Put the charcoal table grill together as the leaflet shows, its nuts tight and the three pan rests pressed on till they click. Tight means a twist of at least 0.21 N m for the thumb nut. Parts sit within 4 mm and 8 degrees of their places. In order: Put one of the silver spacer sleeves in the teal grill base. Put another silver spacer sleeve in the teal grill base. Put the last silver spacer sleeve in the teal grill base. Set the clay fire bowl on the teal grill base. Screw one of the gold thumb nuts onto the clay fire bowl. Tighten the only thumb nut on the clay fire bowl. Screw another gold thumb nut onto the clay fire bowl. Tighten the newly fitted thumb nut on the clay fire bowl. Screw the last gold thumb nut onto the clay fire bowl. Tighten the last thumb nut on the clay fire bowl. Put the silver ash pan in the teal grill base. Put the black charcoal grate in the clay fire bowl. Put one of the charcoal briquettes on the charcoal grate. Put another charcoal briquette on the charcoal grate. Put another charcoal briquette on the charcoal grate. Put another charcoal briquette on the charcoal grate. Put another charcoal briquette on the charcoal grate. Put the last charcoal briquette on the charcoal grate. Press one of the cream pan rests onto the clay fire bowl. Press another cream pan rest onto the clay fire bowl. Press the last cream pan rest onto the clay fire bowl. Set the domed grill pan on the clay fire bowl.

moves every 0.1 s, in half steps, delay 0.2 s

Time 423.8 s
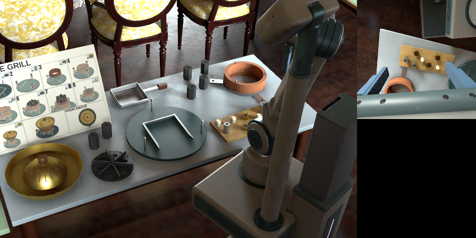C539 R608735625501600499429500430110e595659540

hold
B495500500
B482500500
B468500500
B462500500
B468500500
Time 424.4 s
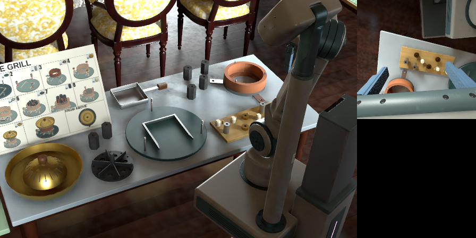C539 R611735622501600499429500430110e597659538

B483500500
hold
hold
hold
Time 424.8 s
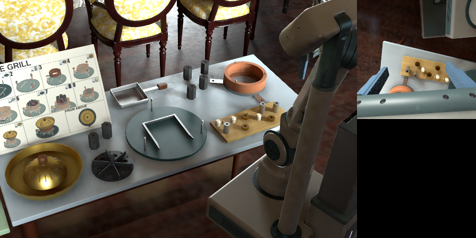C539 R619735614501600500429500430110e606659529

hold
hold
hold
R497506507500500500460
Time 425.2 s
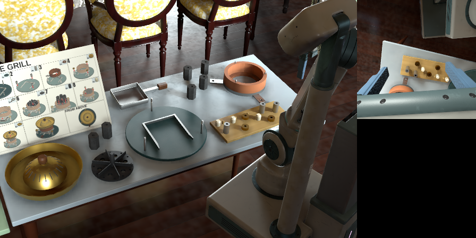C539 R619735614501600499429500430110e606659529

R493514516500500500460
R487526532500500500460
R483538544500500500476
R480550555
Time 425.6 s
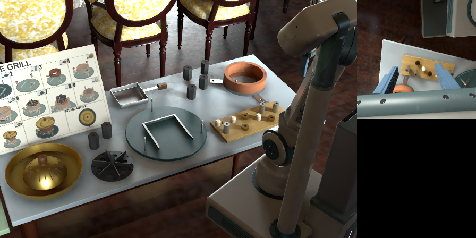C539 R618737616501600499429500430057e605659531

R477558562
R475560565
R474560568
R474560568
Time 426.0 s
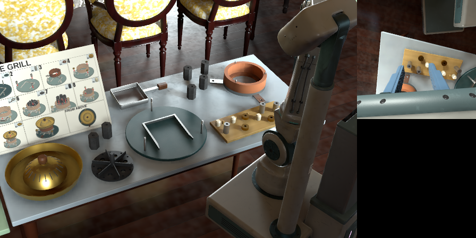C539 R613747628501600499429500430046e596657546

R475560570
R477562564
R480566558
R482574542
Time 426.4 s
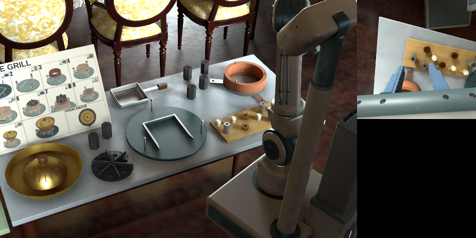C539 R608760642501600499429500430046e582660567

R488582526
R493580511
R497570502
R499550498
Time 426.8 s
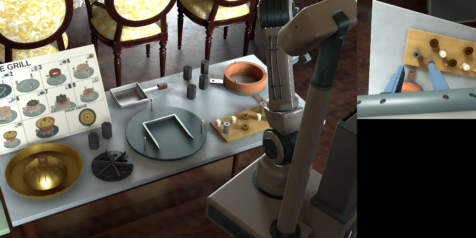C539 R605776650501600499429500430046e575667583

R500530500
R500512500
hold
hold
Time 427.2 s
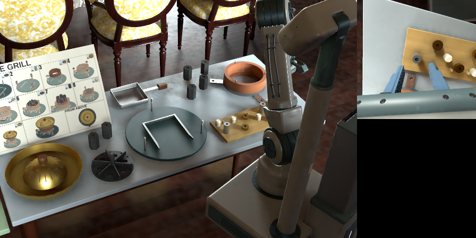C539 R605785650501600499429500430046e574671590

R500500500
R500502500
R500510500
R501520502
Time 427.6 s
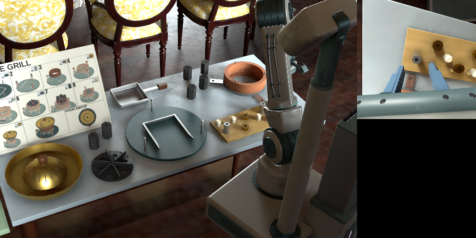C539 R605786650501600500429500430046e574671590

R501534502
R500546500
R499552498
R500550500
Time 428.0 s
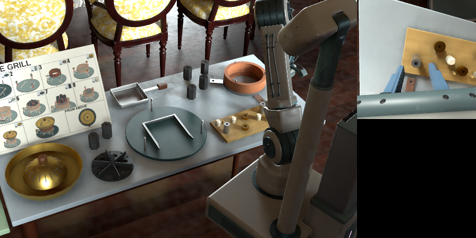C539 R605790651501600500429500430046e574672593

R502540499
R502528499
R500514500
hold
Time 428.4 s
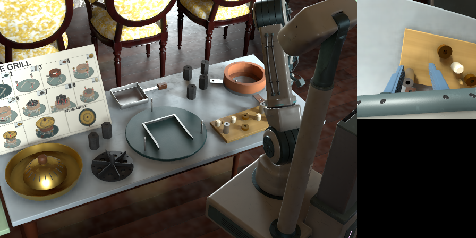C539 R605800650501600499429500430046e575676599

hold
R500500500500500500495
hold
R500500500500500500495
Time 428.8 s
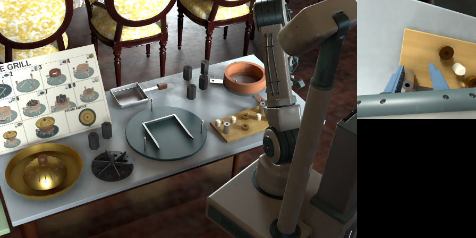C539 R605802650501600500429500430046e575677600

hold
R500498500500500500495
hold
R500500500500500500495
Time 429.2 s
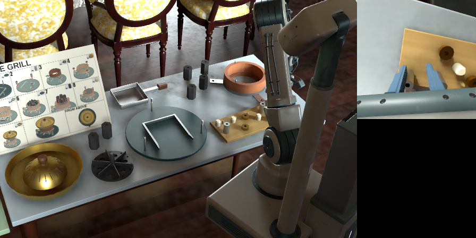C539 R605802650501600500429500430031e575677600

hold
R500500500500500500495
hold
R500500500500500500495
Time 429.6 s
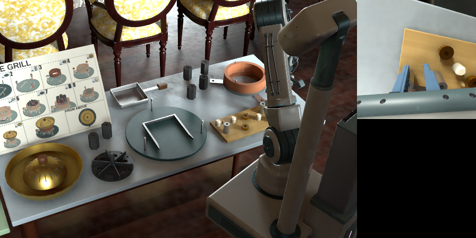C539 R605802650501600500429500430026e575677600

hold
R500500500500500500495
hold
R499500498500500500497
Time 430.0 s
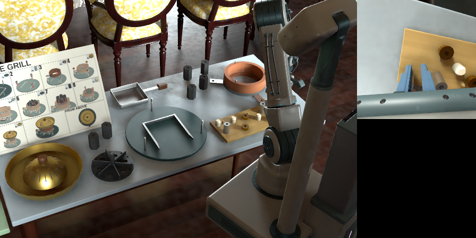C539 R605802651501600499429500430011e575677600

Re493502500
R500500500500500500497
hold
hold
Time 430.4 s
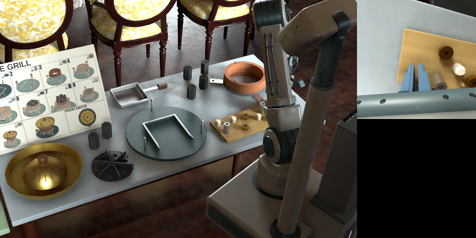C539 R605802650501600500429500430000e575677600

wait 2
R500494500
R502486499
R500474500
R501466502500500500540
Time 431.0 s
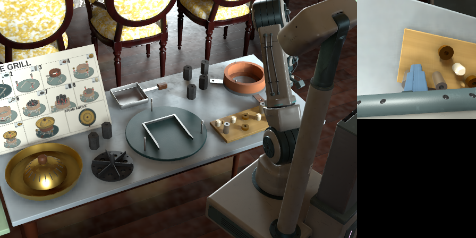C539 R605801650501600499429500430000e574677600

R500464507500500500540
R500466514500500500535
R497478525
R496488531
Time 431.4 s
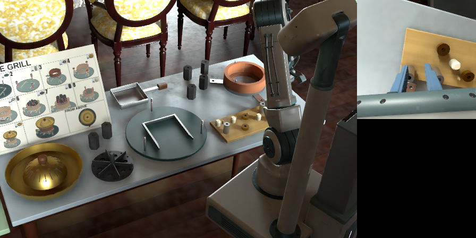C539 R605795651501600500429500430040e574675597

R497498528
R500500519
R501500509
hold
